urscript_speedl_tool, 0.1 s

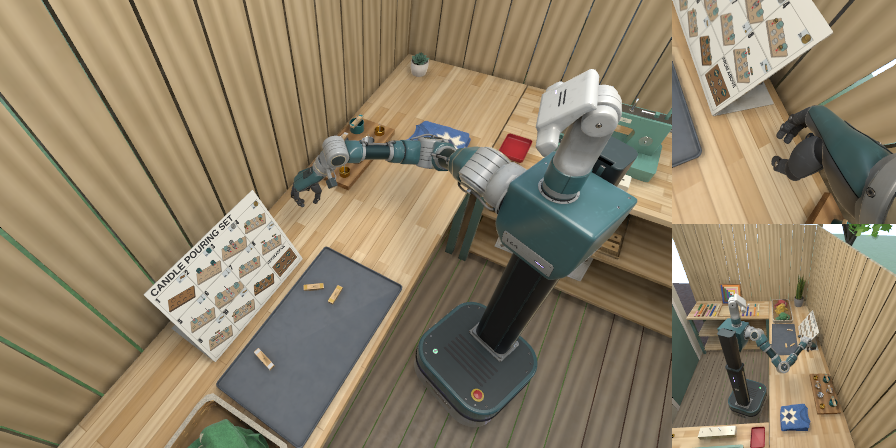R -158 1048 903, 1 100 0, -100 1 -6, 28, tips 15 26 124, 24 68 126, 7 68 125, -10 40 66, -21 39 60. Base. Camera 1187, -5 79 61, 100 6 0

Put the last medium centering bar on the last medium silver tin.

speedl(in_tool([0.229, 0.100, 0.008, -0.01, 0.00, -0.45]), a=5)
rq_move(181)
set_thumb([0.000, 0.000, 0.000])
set_index([0.000, 0.000, 0.000])
set_middle([0.000, 0.000, 0.000])
set_ring([0.000, 0.000, 0.000])
set_little([0.000, 0.000, 0.000])
set_base([0.000, 0.000, 0.00])
